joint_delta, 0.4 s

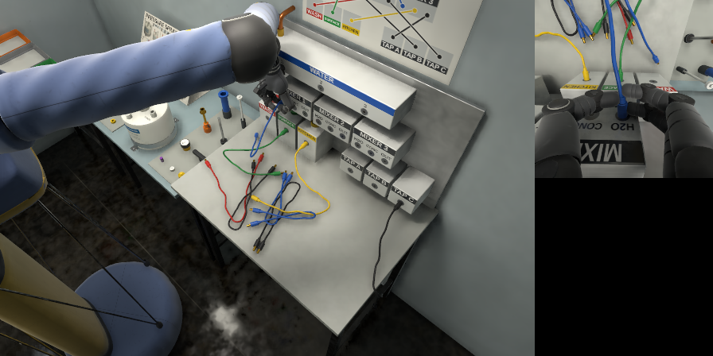R joints 94 27 -118 83 -61 2 53, 896 -178 1016, 11 1 -99, -7 100 0, 4, tips 0 -17 158, 15 5 160, -15 15 159. Torso joints 926. Base. Camera 255 -969 1961, 35 49 -80, 76 -64 -6

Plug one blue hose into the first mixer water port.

R500500500500500500498496t500512493i500491494m500491496 B500500500
